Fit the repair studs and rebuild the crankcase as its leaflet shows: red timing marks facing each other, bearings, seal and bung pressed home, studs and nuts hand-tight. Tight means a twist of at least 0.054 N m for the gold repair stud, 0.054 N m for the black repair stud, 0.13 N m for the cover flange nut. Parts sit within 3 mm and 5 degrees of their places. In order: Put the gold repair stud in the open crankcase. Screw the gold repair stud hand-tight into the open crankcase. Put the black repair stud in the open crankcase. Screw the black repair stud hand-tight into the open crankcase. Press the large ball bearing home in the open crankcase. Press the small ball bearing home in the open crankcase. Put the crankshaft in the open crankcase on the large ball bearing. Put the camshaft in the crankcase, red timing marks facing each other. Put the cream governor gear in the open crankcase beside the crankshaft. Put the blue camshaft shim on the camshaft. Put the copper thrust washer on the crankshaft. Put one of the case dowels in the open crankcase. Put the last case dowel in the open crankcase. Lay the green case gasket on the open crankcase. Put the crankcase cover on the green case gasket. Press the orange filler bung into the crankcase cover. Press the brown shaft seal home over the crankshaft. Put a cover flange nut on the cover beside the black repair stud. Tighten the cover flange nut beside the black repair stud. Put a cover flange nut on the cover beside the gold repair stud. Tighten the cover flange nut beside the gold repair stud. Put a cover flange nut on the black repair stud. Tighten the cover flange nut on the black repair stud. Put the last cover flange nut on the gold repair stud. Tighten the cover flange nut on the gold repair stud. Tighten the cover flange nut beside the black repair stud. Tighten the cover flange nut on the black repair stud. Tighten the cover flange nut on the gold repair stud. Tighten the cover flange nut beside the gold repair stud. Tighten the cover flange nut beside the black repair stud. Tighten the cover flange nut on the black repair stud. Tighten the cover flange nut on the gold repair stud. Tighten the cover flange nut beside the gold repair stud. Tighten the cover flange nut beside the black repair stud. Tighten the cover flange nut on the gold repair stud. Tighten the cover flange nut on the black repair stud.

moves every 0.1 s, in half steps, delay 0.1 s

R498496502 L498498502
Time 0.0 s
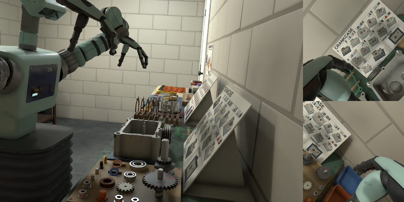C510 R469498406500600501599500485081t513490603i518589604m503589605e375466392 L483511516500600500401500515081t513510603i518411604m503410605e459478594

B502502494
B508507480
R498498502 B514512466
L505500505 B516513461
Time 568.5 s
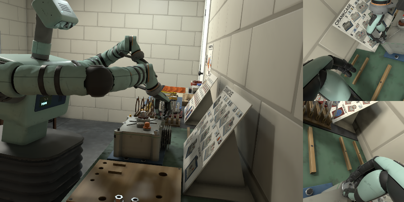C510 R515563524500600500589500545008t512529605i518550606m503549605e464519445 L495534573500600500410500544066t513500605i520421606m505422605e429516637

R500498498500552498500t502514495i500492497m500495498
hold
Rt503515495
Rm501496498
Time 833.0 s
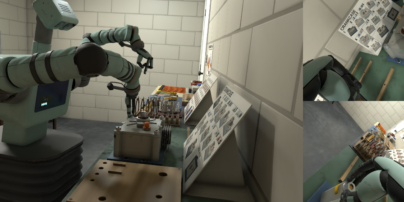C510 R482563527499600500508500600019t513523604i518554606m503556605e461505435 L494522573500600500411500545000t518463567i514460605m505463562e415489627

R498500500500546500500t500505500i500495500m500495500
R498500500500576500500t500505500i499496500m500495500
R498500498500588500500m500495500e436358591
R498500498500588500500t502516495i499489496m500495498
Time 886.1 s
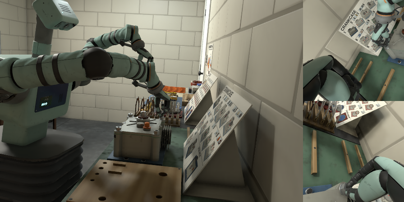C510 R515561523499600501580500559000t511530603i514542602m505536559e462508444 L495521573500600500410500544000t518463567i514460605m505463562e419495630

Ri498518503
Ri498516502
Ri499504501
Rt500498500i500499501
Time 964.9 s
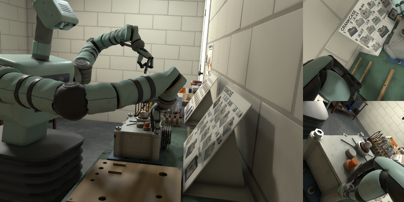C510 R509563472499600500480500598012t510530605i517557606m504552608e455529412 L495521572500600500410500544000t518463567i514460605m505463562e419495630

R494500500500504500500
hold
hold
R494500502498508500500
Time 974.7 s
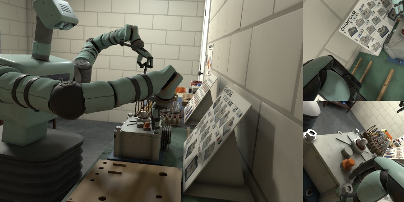C510 R509561472500600499489500599032t513520604i518562605m504567605e454529411 L494521573500600500410500544000t518463567i514460605m505463562e418495630

R507486491m500492500
R502484496
R496486498
hold
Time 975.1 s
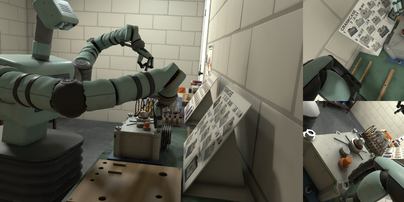C510 R511559471499600500489500599029t513519605i518560606m504560605e455527411 L495521572500600500410500544000t518463567i514460605m505463562e419495630

hold
hold
R496484498t500502500i500499500m500498500
R490472501t500505499i500496499m500499500
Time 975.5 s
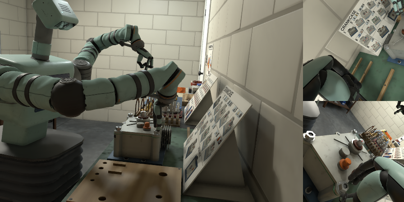C510 R510559471499600500489500599028t513519605i518559606m504560605e455527411 L494521572500600500410500544000t518463567i514460605m505463562e419495630

R462470503500502500500t500501500i500499500m500499500
R430474505500504500500e471486454
R406482506500504500500
R392492507502506502500
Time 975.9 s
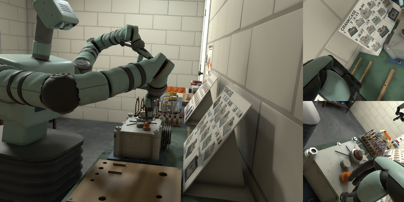C510 R500553472500600499491501600025t513521604i518558605m504559605e451524406 L495521572500600500410500544000t518463567i514460605m505463562e419495630

R394500507502506502500
R408506506500504502500
R436520504
R462532503
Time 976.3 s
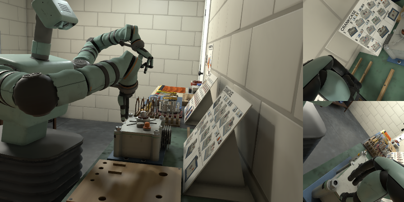C510 R480554474501600499495501600025t513520605i518558605m504559605e442523394 L494521572500600500410500544000t518463567i514460605m505463562e419495630

R482530501
R492520501
R496508500
hold
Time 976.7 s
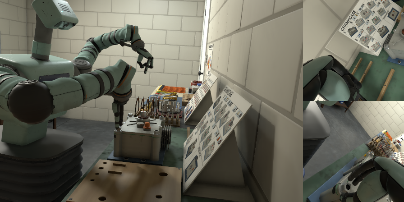C510 R476560475500600500495500600025t513520605i518558605m504559605e440527392 L495521572500600500410500544000t518463567i514460605m505463562e419495630

hold
R494502504500490500500t500501500i500499500
R492508507500482500500t500505499i500496499m500499500
R496510504500478500500t500501500i500499500
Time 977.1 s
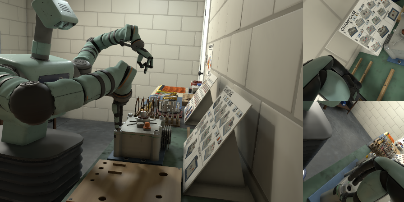C510 R476561475499600500489500599025t513521605i518558605m504559605e440528393 L494521572500600500410500544000t518463567i514460605m505463562e419495630

R498510502500478500500
R498506500500486500500m500499500
hold
hold
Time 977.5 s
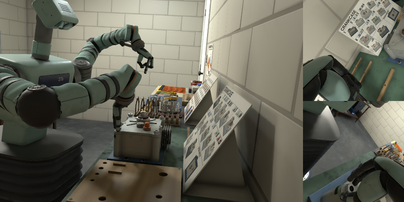C510 R476563476499600499477500597023t513522605i518557605m504557605e443530395 L495521572500600500410500544000t518463567i514460605m505463562e419495630

hold
Rt501513500m500487499
hold
Rt501511499
Rt501515497m500487496
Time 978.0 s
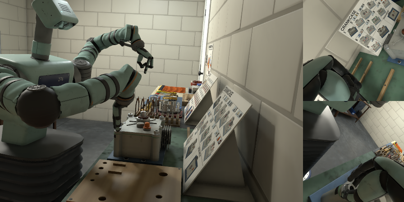C510 R476563476499600499477500597015t513526606i518557605m504551606e443530395 L494521572500600500410500544000t518463567i514460605m505463562e419495630

Rt502521493m500484494
Rt503528490
Rt502530488
Rt502532487
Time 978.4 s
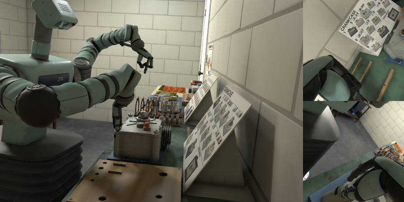C510 R476563476499600500477500597008t514532605i518557605m500550607e443530395 L494521572500600500410500544000t518463567i514460605m505463562e419495630

Rt499522489
Rt498518491
Rt496514492
Rt494511493
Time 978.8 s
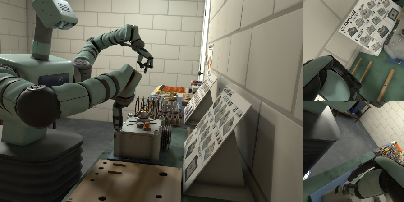C510 R476563475499600499477501597003t516536604i518557605m500546606e443530395 L494521572500600500410500544000t518463567i514460605m505463562e419495630

R496498502t496509495m503492496
R496494500t498504499m501498499
R496492500t499501500m500501500
Rt499500500i500502500m499502500
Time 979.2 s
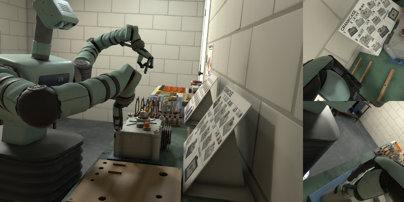C510 R476563476500600499477501597005t518534604i518557605m501546605e443530395 L495521572500600500410500544000t518463567i514460605m505463562e419495630

R494492498t498499500i500503500m499502500
Rt498499500i500504500m500503500
Rt497493500i500506500m500506499
Rt495486500i500507500m502511499
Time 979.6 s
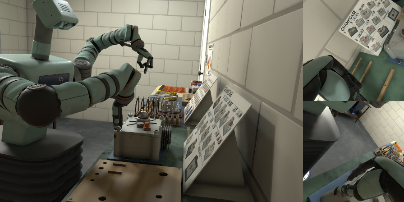C510 R476562476499600499477500597011t518532605i518560605m499551606e443529395 L494521572500600500410500544000t518463567i514460605m505463562e419495630

Rt494485499i500504500m502511499
Rt494487499i500501500m503505500
R500498500500502500500t497497500i500496500m502498500
R500500498500508500500t500503500i500494500m502496500
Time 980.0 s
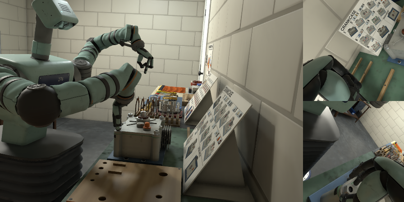C510 R476562476499600499478500597033t512517604i518565606m502560605e443529395 L494521572500600500410500544000t518463567i514460605m505463562e419495630

R502500498502512500500i500494500
R500502498502514500500t501504500i500495500
R498502498500514500500
R496500498500510500500
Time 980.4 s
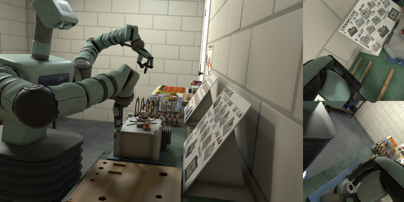C510 R476563476499600500487500599024t512521604i518558606m503557605e442530394 L494521572500600500410500544000t518463567i514460605m505463562e419495630

hold
hold
R498498500t500499500i500499500
R500498500t500503500i500494500m500496500
R500498502500510500500
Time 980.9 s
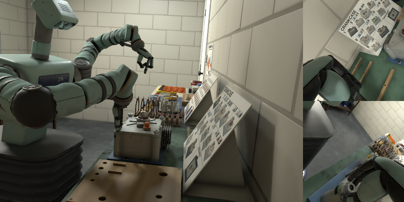C510 R476563476499600500490500599022t512522604i518557606m503557605e441530394 L494521572500600500410500544000t518463567i514460605m505463562e419495630

R500498500498548500500t500504500i500494499m500496500
R500498498498588500500t500504500i500494499m500496500
R498498498500606498500i500495500m500501500
R498498498502602498500t501504500i500501500
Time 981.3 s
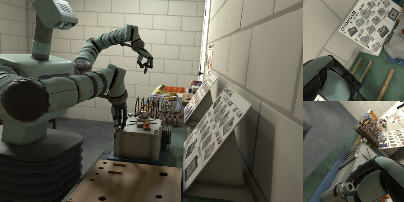C510 R477563476499600499535502594014t512525604i518550605m503552605e438526391 L494521572500600500410500544000t518463567i514460605m505463562e419495630

R498498500502564498500t501505500i500502500
R500500500502522498500t500505500
Rt502514495i499489497m500496499
R498498498500500500500t504529486i498478491m500490496
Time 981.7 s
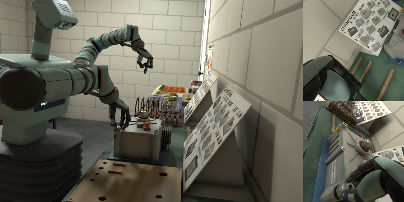C510 R477563476500600501568500573013t512528605i518552605m503554605e436520389 L494521572500600500410500545000t518463567i514460605m505463562e419495630

Rt506537477i498471485m501486494
Rt504528485i498479490m500491496
Rt500510496i498493497m500499499
R498496500t499499500i499501500m500503501
Rt499498500i499502500m500504501
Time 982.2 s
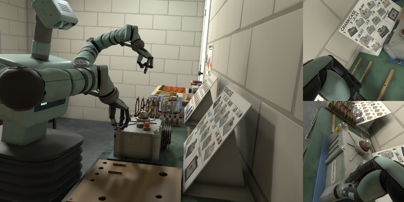C510 R477563476500600501568500573008t513529604i518549605m503551604e436520389 L494521572500600500410500544000t518463567i514460605m505463562e419495630

Rt500499500i500502500
Rt500499500i500502500m500503500
Rt500496500i500506500m500505500
Rt500495499i499507499m500503500
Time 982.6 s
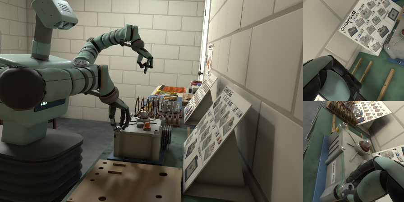C510 R477563476499600501568500573015t513525605i518552606m503555605e436520389 L494521572500600500410500544000t518463567i514460605m505463562e419495630

hold
R496496498t500497500i500502500
R496492498m500501501
R496488500
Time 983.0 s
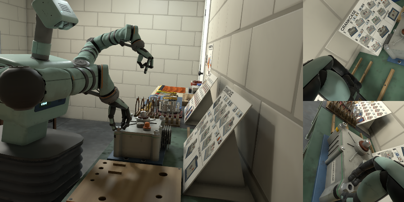C510 R477563476499600500568500573024t513521604i518558605m503557605e436519389 L494521572500600500410500544000t518463567i514460605m505463562e419495630

R498490500
hold
hold
Ri500501500
R496498498500494500500i500499500m500499500
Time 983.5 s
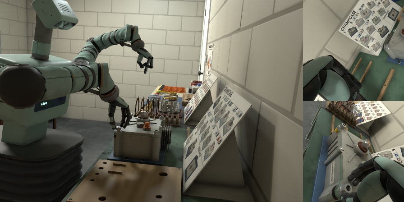C510 R477562476499600500568500573025t512520604i518558605m503558606e436518389 L494521572500600500410500544000t518463567i514460605m505463562e419495630

R494500498500464500500t501505499i500496499m500498499
R494502498500432500500t500502500i500499500m500499500
R496506498500418500500t500505499i500497499m500498499
R498506498500422500500t500499500i500501500m501500500
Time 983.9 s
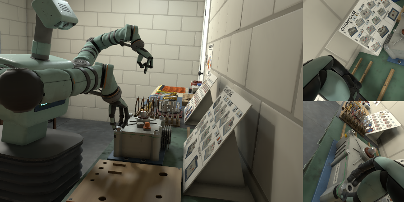C510 R476562476499600500546500589021t513523604i518555605m503557605e436521389 L494521572500600500410500544000t518463567i514460605m505463562e419495630

R498502500502450500500
Rt500498501
hold
Rm499500500
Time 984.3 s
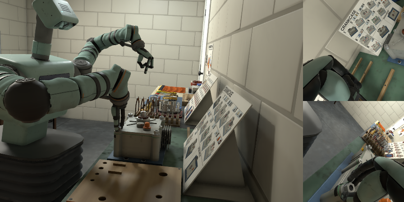C510 R476563476499600501509500600021t513522604i518556605m504557605e438526391 L495521572500600500410500544000t518463567i514460605m505463562e419495630

R498498498500506500500i500501500
R496498500498530500500
R494496502498554500500
R494494502500564500500e487478489
